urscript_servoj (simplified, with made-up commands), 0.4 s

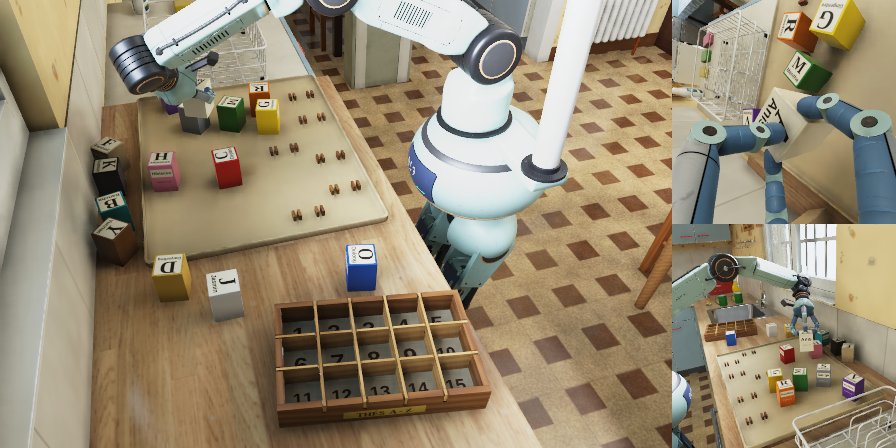R joints -3 53 57 -46 95 -53, 578 -146 178, -32 -73 -60, 27 54 -80, 30, tips 0 -8 136, 30 4 144, -30 4 144. Torso joints 322. Base. Camera 578 949 764, -20 -70 -68, -96 27 0
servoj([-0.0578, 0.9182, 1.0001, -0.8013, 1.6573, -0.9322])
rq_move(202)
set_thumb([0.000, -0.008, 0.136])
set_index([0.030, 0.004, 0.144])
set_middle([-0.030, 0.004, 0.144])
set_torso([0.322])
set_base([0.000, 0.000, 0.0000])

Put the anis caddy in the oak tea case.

rq_move(229)
set_thumb([0.000, -0.007, 0.136])
set_index([-0.006, -0.002, 0.126])
set_middle([0.007, -0.001, 0.126])
set_base([0.000, 0.054, 0.0000])
